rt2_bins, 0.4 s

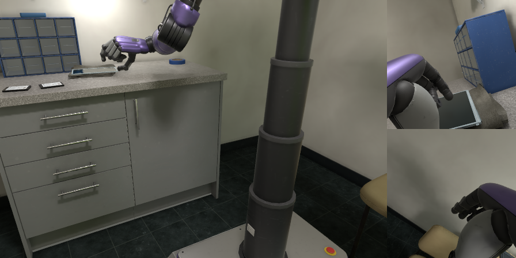R 662 75 1328, 0 0 -100, 100 0 0, 168, tips 26 -19 216, 37 182 218, 7 183 219, -22 184 213, -49 181 180. L -348 994 967, -55 40 -73, 81 5 -58, 50, tips 23 -25 207, 27 -126 211, 11 -76 130, -17 -71 115, -38 -68 104. Camera -663 -636 1231, 43 82 -39, 89 -46 0

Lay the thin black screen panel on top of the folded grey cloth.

0 128 128 128 128 128 128 0 128 128 128 128 128 128 128 128 128 128 128 128 128 128 128 129 127 128 129 126 128 191 131 117 134 128 126 132 128 128 128 128 128 128 128 128 128
